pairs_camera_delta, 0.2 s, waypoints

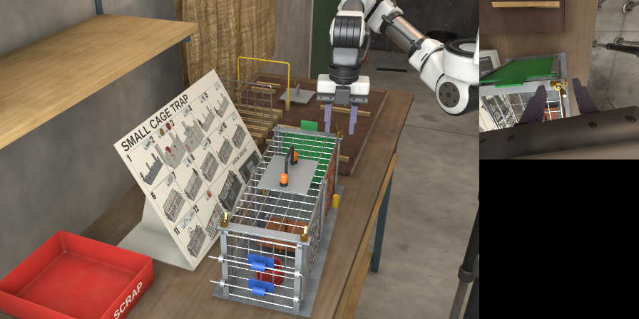R 230 -74 1197, 2 86 51, 98 7 -17, 43. Base. Camera 732, -2 -86 -51

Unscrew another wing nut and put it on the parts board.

position x=-1 y=-1 z=+0 rotation rx=+0.6 ry=+23.7 rz=+14.0
